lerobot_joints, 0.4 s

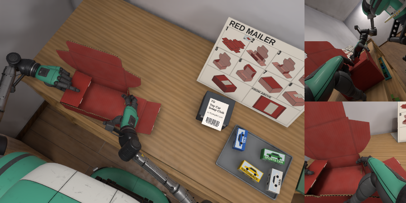R joints 36 18 -70 114 -7 -60 109, 407 170 56, 11 75 -65, 99 -14 0, 96, tips 15 -19 118, 24 111 120, 0 125 115, -13 120 114, -28 110 98. L joints 10 49 10 73 121 -101 -97, 402 377 56, 11 -59 -80, -8 79 -60, 62, tips 15 6 125, 14 -98 125, 7 -44 72, -10 -40 66, -21 -39 59. Torso joints 226. Base. Camera 200 -78 960, 31 13 -94, 43 -90 2
{"right_j1.pos": 36.0, "right_j2.pos": 17.7, "right_j3.pos": -70.5, "right_j4.pos": 113.6, "right_j5.pos": -6.8, "right_j6.pos": -59.6, "right_j7.pos": 109.2, "right_grip.pos": 100, "right_thumb_x.pos": 15.4, "right_thumb_y.pos": -18.7, "right_thumb_z.pos": 118.5, "right_index_x.pos": 23.8, "right_index_y.pos": 110.9, "right_index_z.pos": 120.3, "right_middle_x.pos": -0.4, "right_middle_y.pos": 125.4, "right_middle_z.pos": 114.7, "right_ring_x.pos": -12.8, "right_ring_y.pos": 119.7, "right_ring_z.pos": 113.5, "right_little_x.pos": -28.1, "right_little_y.pos": 110.0, "right_little_z.pos": 98.4, "left_j1.pos": 10.4, "left_j2.pos": 49.5, "left_j3.pos": 10.3, "left_j4.pos": 72.8, "left_j5.pos": 121.3, "left_j6.pos": -100.8, "left_j7.pos": -97.3, "left_grip.pos": 64, "left_thumb_x.pos": 14.6, "left_thumb_y.pos": 5.7, "left_thumb_z.pos": 124.7, "left_index_x.pos": 14.4, "left_index_y.pos": -98.3, "left_index_z.pos": 125.3, "left_middle_x.pos": 6.7, "left_middle_y.pos": -43.6, "left_middle_z.pos": 71.6, "left_ring_x.pos": -10.3, "left_ring_y.pos": -40.4, "left_ring_z.pos": 66.0, "left_little_x.pos": -21.1, "left_little_y.pos": -38.8, "left_little_z.pos": 59.2, "t1.pos": 226.0, "forward.pos": 0.0, "left.pos": 0.0, "turn_left.pos": 0.0}

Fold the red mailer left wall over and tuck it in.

{"right_j1.pos": 36.3, "right_j2.pos": 17.7, "right_j3.pos": -70.4, "right_j4.pos": 113.1, "right_j5.pos": -5.9, "right_j6.pos": -58.8, "right_j7.pos": 109.0, "right_grip.pos": 100, "right_thumb_x.pos": 15.4, "right_thumb_y.pos": -12.8, "right_thumb_z.pos": 120.9, "right_index_x.pos": 20.8, "right_index_y.pos": 109.4, "right_index_z.pos": 120.6, "right_middle_x.pos": 3.6, "right_middle_y.pos": 114.4, "right_middle_z.pos": 119.7, "right_ring_x.pos": -12.8, "right_ring_y.pos": 119.5, "right_ring_z.pos": 113.6, "right_little_x.pos": -28.1, "right_little_y.pos": 108.0, "right_little_z.pos": 99.4, "left_j1.pos": 11.0, "left_j2.pos": 48.3, "left_j3.pos": 8.6, "left_j4.pos": 72.3, "left_j5.pos": 119.9, "left_j6.pos": -99.9, "left_j7.pos": -97.9, "left_grip.pos": 64, "left_thumb_x.pos": 14.7, "left_thumb_y.pos": 4.8, "left_thumb_z.pos": 124.7, "left_index_x.pos": 15.4, "left_index_y.pos": -99.3, "left_index_z.pos": 125.3, "left_middle_x.pos": 6.5, "left_middle_y.pos": -44.1, "left_middle_z.pos": 75.1, "left_ring_x.pos": -10.4, "left_ring_y.pos": -40.6, "left_ring_z.pos": 66.1, "left_little_x.pos": -21.2, "left_little_y.pos": -39.3, "left_little_z.pos": 58.7, "t1.pos": 225.4, "forward.pos": 0.0, "left.pos": 0.0, "turn_left.pos": 0.0}
